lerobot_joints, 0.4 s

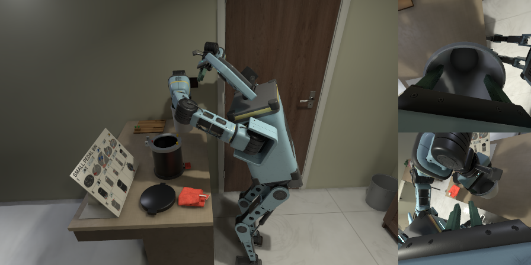R joints 132 45 -55 106 -58 86 -140, 376 -112 1366, 19 68 -71, 68 -61 -40, 20. L joints 132 4 -83 72 109 -104 -30, 474 -30 1193, -1 0 -100, -98 20 1, 95. Torso joints 455. Base. Camera 28 1190 1773, 24 -83 -50, -97 -25 -5
{"right_j1.pos": 132.2, "right_j2.pos": 44.6, "right_j3.pos": -54.6, "right_j4.pos": 106.3, "right_j5.pos": -57.5, "right_j6.pos": 85.7, "right_j7.pos": -140.0, "right_grip.pos": 18, "left_j1.pos": 132.4, "left_j2.pos": 3.6, "left_j3.pos": -83.4, "left_j4.pos": 72.1, "left_j5.pos": 109.2, "left_j6.pos": -103.7, "left_j7.pos": -29.7, "left_grip.pos": 86, "t1.pos": 454.8, "forward.pos": 0.0, "left.pos": 0.0, "turn_left.pos": 0.0}

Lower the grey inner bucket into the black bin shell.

{"right_j1.pos": 132.5, "right_j2.pos": 44.5, "right_j3.pos": -54.5, "right_j4.pos": 106.1, "right_j5.pos": -57.5, "right_j6.pos": 85.9, "right_j7.pos": -140.0, "right_grip.pos": 18, "left_j1.pos": 143.9, "left_j2.pos": 13.9, "left_j3.pos": -90.4, "left_j4.pos": 71.8, "left_j5.pos": 119.5, "left_j6.pos": -106.5, "left_j7.pos": -30.5, "left_grip.pos": 93, "t1.pos": 453.4, "forward.pos": 0.1, "left.pos": -0.1, "turn_left.pos": 0.0}
